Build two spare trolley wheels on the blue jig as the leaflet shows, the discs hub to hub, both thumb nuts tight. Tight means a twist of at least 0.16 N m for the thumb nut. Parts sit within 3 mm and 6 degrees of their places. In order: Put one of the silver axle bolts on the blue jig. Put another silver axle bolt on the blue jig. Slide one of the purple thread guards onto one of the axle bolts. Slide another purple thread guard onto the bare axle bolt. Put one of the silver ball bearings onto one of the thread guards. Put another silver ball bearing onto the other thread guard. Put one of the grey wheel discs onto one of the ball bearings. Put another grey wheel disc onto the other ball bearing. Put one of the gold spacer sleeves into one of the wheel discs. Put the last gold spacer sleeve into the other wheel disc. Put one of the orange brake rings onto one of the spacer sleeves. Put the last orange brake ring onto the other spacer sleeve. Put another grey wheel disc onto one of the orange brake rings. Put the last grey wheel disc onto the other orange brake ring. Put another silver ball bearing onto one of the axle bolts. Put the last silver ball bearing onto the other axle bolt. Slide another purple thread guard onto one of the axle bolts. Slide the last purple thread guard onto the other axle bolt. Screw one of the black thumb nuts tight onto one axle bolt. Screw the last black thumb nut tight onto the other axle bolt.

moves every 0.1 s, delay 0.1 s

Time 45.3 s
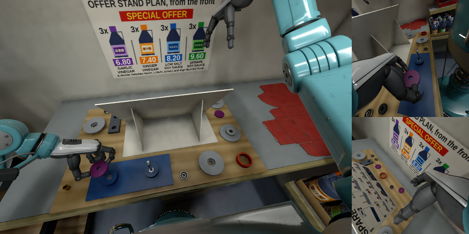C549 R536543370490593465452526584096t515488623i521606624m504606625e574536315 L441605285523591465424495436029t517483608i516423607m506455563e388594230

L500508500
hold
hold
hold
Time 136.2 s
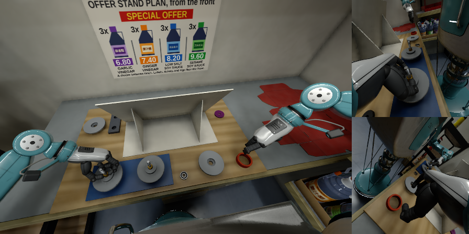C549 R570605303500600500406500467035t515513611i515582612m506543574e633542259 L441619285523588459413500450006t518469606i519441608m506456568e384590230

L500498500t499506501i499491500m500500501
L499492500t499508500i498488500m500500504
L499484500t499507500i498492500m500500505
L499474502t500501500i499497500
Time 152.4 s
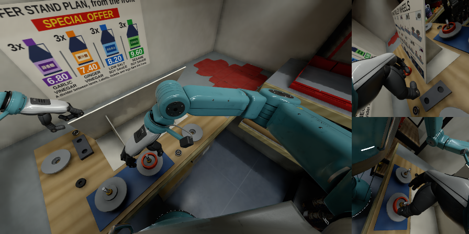C549 R477599292505600501406505466068t515505624i521588625m504588625e566564313 L405595322500600500423500436017t517475607i517431608m506457574e377575244

Lt500502502i500497502m500500502
Lt501513511i499483506m499495515
Lt501533514i500461506m497469536
Lt499550504i503450499m497440537
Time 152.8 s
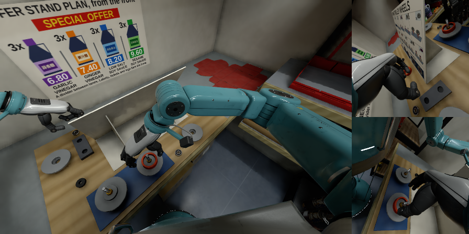C549 R477599292505600501406505466068t515505624i521588625m504588625e566564313 L405595322500600500423500436022t517478610i517426611m506456578e378575244

Lt497546492i505458493m499427521
Lt495531486m500439499
Lt499513490i502490495
Li501497498
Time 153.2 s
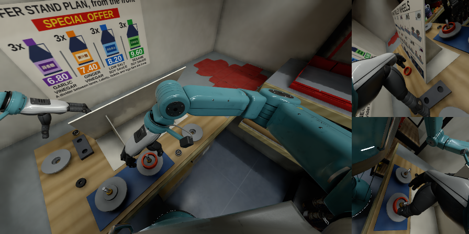C549 R477599292505600501406505466068t515505624i521588625m504588625e566564313 L405595322500600500423500436096t515531612i520373609m504383614e378575244

Li500499500m500499500
R506500506 L503501507t500492506i500506505m500507506
R515500516 L507502517t500490508i500509508m500508507
R526501527500499501500 L513505528500499500500t500497503i500502501m500501500
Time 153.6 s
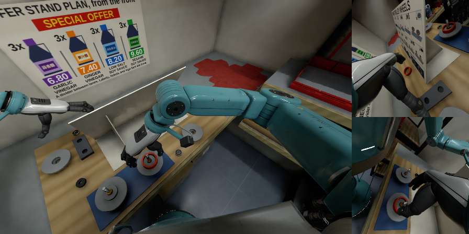C549 R478599293505600501406505466068t515505624i521588625m504588625e567564313 L405595323500600500423500436096t515534608i521371608m504372611e378575246

R534503535 L516508537t500502499i500502501m500502501
R538504539499499501500 L518510541500499500500t500498502i500505504m500506505
R539505540499498501500 L518512542500499500500t500492505i500511508m500511508
R539505540500498501500 L517515541501498500500t500489506i500511508m500512508
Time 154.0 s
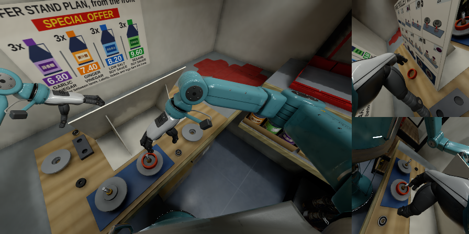C549 R491600307503600500406503465068t515505624i521588625m504588625e581564310 L411598337500600499424500435096t515530613i521377613m504378615e385576259

R539506540500499501500 L517518540t500491505i500513508m500513507
R538507539500499501500 L516521538i500512506m500512505
R538508540500499501500 L515524536501499501500t500496503i500513505m500511503
R534508536500499501500 L512524530501498500500t500495503i500512503m500511501
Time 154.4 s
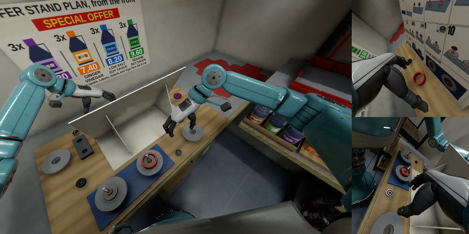C549 R508602324501600500407501463068t515505624i521588625m504588625e592564306 L419605354500600499425500434096t515518620i521392623m504393624e396575272

R528507529 L509520521t500494503i500508501m500512500
R518505518 L504512511t500489503i500510500m500510500
R508502507 L501505504t500487502i500503500m500505500
L500501501i500504500m500503500
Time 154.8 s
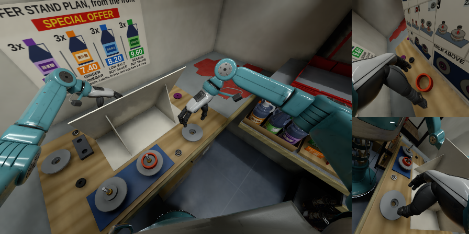C549 R520605336500600499407499462068t515505624i521588625m504588625e595564304 L423614363501600500426500433090t515512623i521405626m504407625e405574279

Lt500494500i500502500
Lt500495500
R499500500500499500500 Lt500498500i500499500
Lt500494501i500502500m500502500
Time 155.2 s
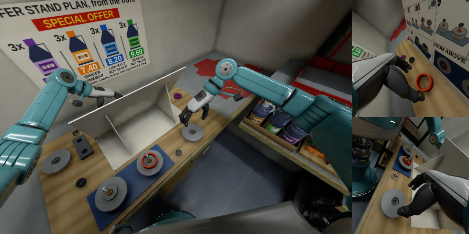C549 R520605336500600500407500462068t515505624i521588625m504588625e595563304 L423614364500600500426500432076t515500624i521409626m504410625e405574279

Lt500497500i500501500m501500500
Lt500496500m500501500
Lt500496500i500502500m500501500
Lt500501500i501500500m500499500
hold
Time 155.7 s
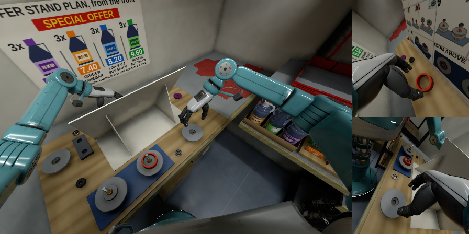C549 R520605336500600500408500461068t515505624i521588625m504588625e595563304 L423614364500600500426501432070t515496625i521411626m504410625e405574279

Li500499500
L501500501
hold
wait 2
L501507497
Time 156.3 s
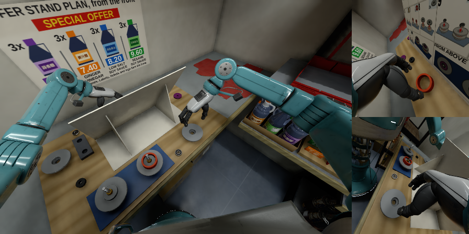C549 R520605336500600500408500461068t515505624i521588625m504588625e595563304 L423614364500600500426500432072t515496625i521410626m504410625e405574279

L503514495500500501500
L503520496
L502521497
L501518498
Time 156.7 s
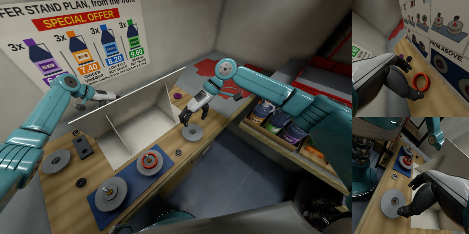C549 R520605336500600500408500461068t515505624i521588625m504588625e595564304 L424619363500600500426500432072t515496625i521410626m504410625e405576278

L500514499
L500510500
L500508500
hold
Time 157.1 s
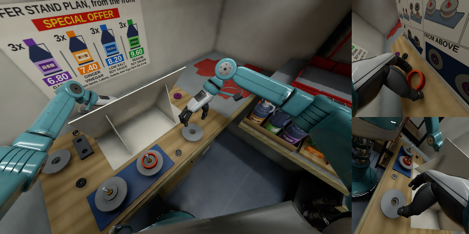C549 R520605336500600500408500461068t515505624i521588625m504588625e595564304 L424625362500600500426500432072t515496625i521410626m504410625e406579277

hold
hold
Lt500496500i500504500m500505500
hold
Lt500496500i500504500m500505500
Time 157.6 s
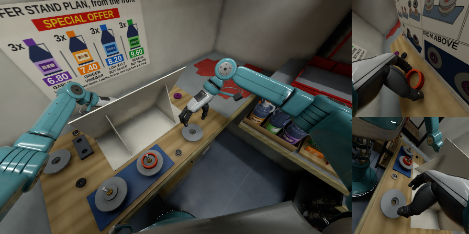C549 R520605336500600500408500461068t515505624i521588625m504588625e595563304 L424626362500600500426500432070t515496625i521411626m504411625e407579277

Lt500496500i500504500m500505500
Lt500496500i500504500m500505500
Lt500496500i500504500m500505500
Lt500496500i500505500m500505500
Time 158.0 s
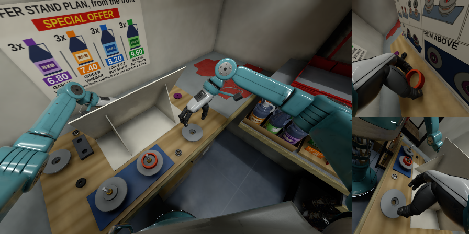C549 R520605336500600500408500461068t515505624i521588625m504588625e595563304 L424626362500600500426500432059t515491625i521417626m504418625e407579277

Lt500496500i500505500m500505500
Lt500501500i500501500m500505500
Lt500497500i500501500m500500499
Lt500492499i500503499m500501499
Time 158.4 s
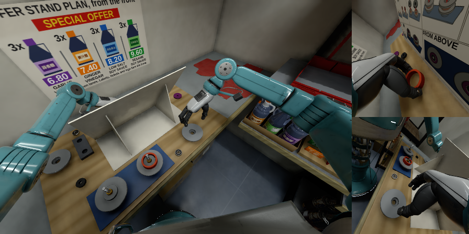C549 R520605336500600500408500461068t515505624i521588625m504588625e595564304 L424626362500600500426500432054t515490625i521420626m504422626e407579277

Lt500487499i500506499m500501499
Lt500489499m500503500
Lt500489499i500508499m500505499
hold
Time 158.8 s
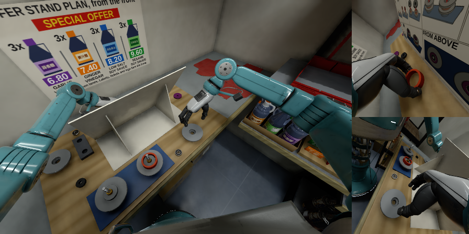C549 R520605336500600500408500461068t515505624i521588625m504588625e595564304 L424626362500600500426500432052t515487624i521420625m504421625e407579277

Lm500505499
Lt501489499
L500498500
L500495500
L500491500
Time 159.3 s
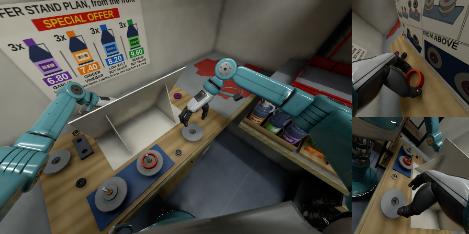C549 R520605336500600500408500461068t515505624i521588625m504588625e595564304 L424626362500600500426500432052t515488624i521421625m504422625e407579277

L500489500
L500488500
L500486500
L500489500
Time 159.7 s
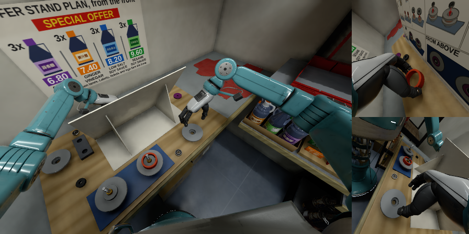C549 R520605336500600500408500461068t515505624i521588625m504588625e595563304 L424622362500600500426500432052t515488624i521421625m504422625e406578277

L500494500
hold
hold
hold
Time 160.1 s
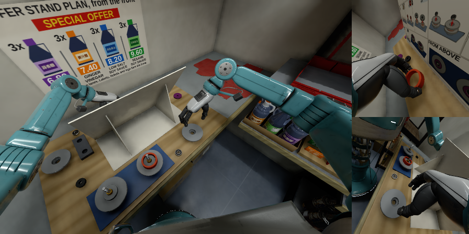C549 R520605336500600500408500461068t515505624i521588625m504588625e595564304 L424619362500600500426500432052t515488624i521421625m504422625e405577277

L498498492
L494495482
L488492471
L484490464
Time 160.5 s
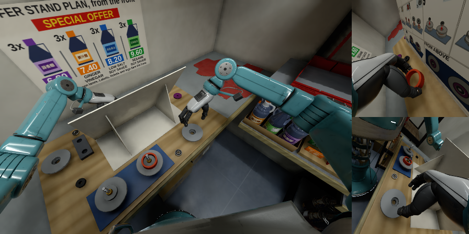C549 R520605336500600500408500461068t515505624i521588625m504588625e595563304 L422617357499600500426500432052t515488624i521421625m504422625e402579274

L480489462
L478489463499501499500
L477488463499506499500
L476488464499511500500
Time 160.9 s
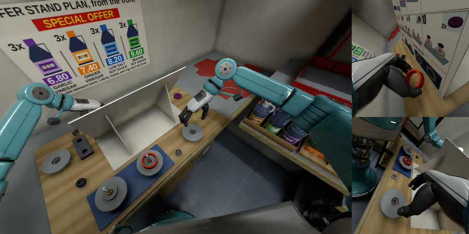C549 R520605336500600500408500461068t515505624i521588625m504588625e595564304 L414613341500600500425500433052t515488624i521421625m504422625e391582260

L476488465499514500500
L477488465499515500500
L479487463499516500500
L482486461499516500500
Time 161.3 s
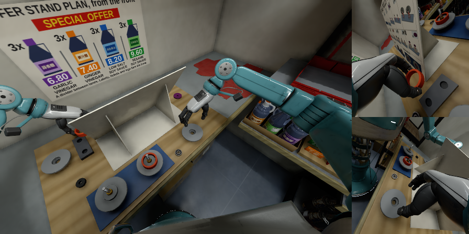C549 R520605336500600500408500461068t515505624i521588625m504588625e595564304 L404607326499600500414499449052t515488624i521421625m504422625e382579250

L491487459499515500500
L500488459499515500500
L511490460499515500500
L520492463499515500500
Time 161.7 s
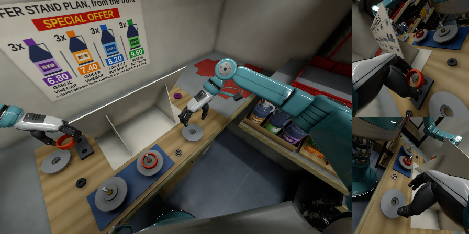C549 R520605336500600500408500461068t515505624i521588625m504588625e595564304 L402602309498600500405498470052t515488624i521421625m504422625e376575239

L527494466500516500500e494494483
L531496468500516499500
L534497471499515499500
L536497474499515499500
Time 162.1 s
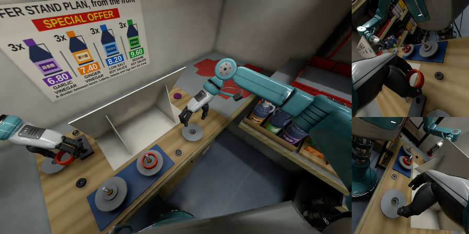C549 R520605336500600500408500461068t515505624i521588625m504588625e595564304 L413600294498600501400498492052t515488624i521421625m504422625e373573231

L537498475499515500500
L538499476500515500500
L538499477500515499500
L539499478500514499500
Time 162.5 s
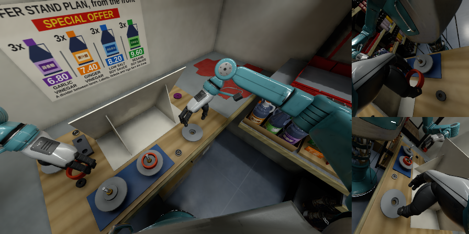C549 R520605336500600500408500461068t515505624i521588625m504588625e595564304 L429599284497600501401497514052t515488624i521421625m504422625e374575233

L539499478499512500500
L537500479499509500500
L529500484500505499500
L520500490500502499500
